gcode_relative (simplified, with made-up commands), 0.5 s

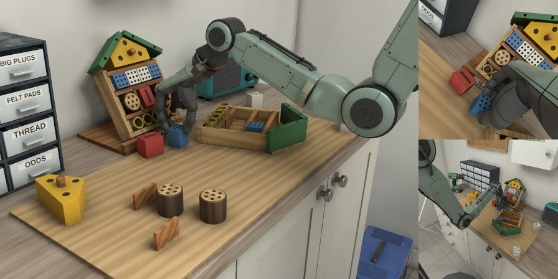R 662 92 65, 0 0 -100, 99 17 0, 37, tips 19 27 149, 31 82 150, 8 82 150, -13 48 80. Base. Camera -59 805 469, 60 -69 -40, -76 -65 0

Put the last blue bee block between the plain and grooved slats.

G91 G1 X-13.9 Y-32.6 Z72.5 A-0.3 B0.2 C1.5 S17.9
M100 (thumb) 1.7 25.9 -6.2
M100 (index) -0.8 -12.7 -3.2
M100 (middle) 0.1 -7.4 -2.8
M100 (ring) 0.0 0.6 -5.7
